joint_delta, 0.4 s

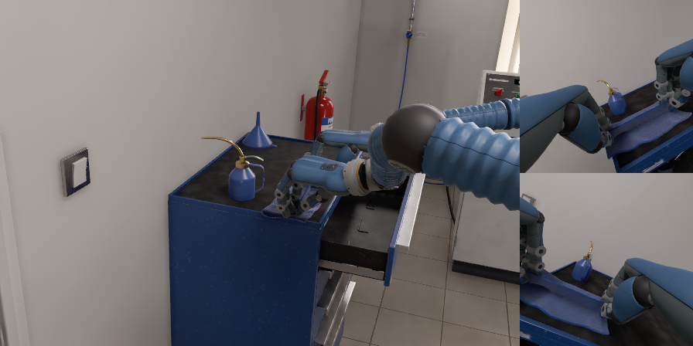R joints 50 79 117 104 31 26 -115, 766 -537 186, 45 13 -88, 89 -8 44, 0, tips 27 64 199, 36 87 201, 7 81 200, -22 81 194. L joints 100 -14 59 79 32 61 -56, 758 -316 195, 42 -25 -87, -89 7 -45, 0, tips 26 -63 198, 37 -85 201, 7 -80 198, -22 -81 194. Torso joints 333. Camera 411 1042 840, 30 -88 -37, -94 -33 4

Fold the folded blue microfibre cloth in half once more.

R491505497505486495515500t504536485i500477491m501489495 L498498497509500507506500t504467486i498524490m501507497
